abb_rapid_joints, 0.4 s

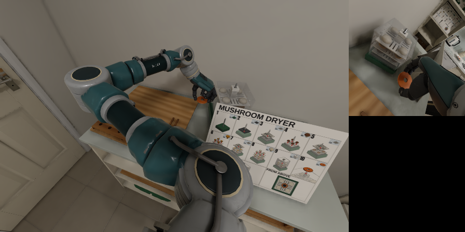R joints 95 15 89 104 -123 -65 53, 153 -607 211, 0 1 -100, -97 -26 0, 45, tips 15 17 124, 24 77 125, 7 78 126, -10 43 56, -22 41 51. Torso joints 736. Base. Head -68 45. Camera 84 -80 610, 26 -65 -71, -93 -37 0
MoveAbsJ [94.7,14.8,88.8,103.7,-123.1,-64.7,53.2], vmax, fine, tool0;
g_MoveTo 44.8;
Set_thumb [14.7,17.2,124.3];
Set_index [23.5,76.6,125.0];
Set_middle [6.7,77.5,125.5];
Set_ring [-10.1,43.3,55.7];
Set_little [-21.8,40.9,50.8];
Set_torso [736.1];
Set_base [0.0,0.0,0.0];
Set_head [-68.0,45.0];

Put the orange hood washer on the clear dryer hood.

MoveAbsJ [104.7,24.6,82.1,104.5,-120.7,-54.9,29.9], vmax, fine, tool0;
g_MoveTo 29.9;
Set_thumb [15.3,31.2,122.2];
Set_index [22.7,70.0,124.1];
Set_middle [6.6,69.4,123.9];
Set_ring [-10.4,42.8,55.7];
Set_little [-21.4,41.0,50.8];
Set_torso [739.1];
